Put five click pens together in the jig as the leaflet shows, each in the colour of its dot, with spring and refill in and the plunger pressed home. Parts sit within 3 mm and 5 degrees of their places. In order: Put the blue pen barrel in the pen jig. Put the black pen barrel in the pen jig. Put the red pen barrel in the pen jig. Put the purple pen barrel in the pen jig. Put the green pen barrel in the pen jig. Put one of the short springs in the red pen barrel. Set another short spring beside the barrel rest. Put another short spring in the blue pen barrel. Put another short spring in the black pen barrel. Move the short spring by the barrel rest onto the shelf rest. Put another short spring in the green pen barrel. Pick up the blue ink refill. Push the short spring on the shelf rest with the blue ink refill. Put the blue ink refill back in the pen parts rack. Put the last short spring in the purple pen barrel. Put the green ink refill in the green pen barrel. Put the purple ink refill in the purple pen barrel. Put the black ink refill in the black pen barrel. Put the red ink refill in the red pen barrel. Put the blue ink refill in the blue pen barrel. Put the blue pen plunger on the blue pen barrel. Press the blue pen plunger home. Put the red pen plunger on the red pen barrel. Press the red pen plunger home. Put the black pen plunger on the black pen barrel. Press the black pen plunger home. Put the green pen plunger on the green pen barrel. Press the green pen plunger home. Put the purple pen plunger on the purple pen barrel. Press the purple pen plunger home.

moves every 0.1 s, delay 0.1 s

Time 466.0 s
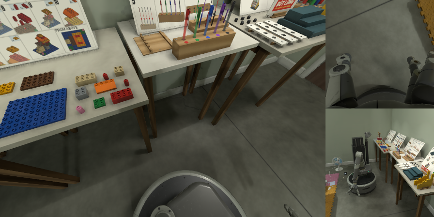C554 R662706215541591494494496400152t500407676i530624657m500591678r470622659e612548235 E557555

R498500518500496500500 B500500480
R498500517500496500500 B500500480
R498500517500496500500 B500500480
R498500518500496500500 B500500481
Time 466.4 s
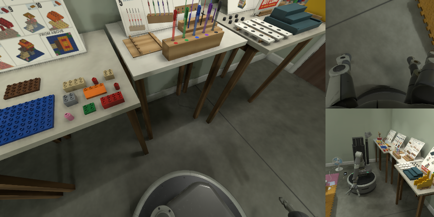C554 R661706224541591497501496400152t500407676i530624657m500591678r470622659e610547240 E557555

R497500517500496500500 B500500482
R497500517500496500500 B500500482
R497500516500496500500 B500500482
R497500515500496500500 B500500483
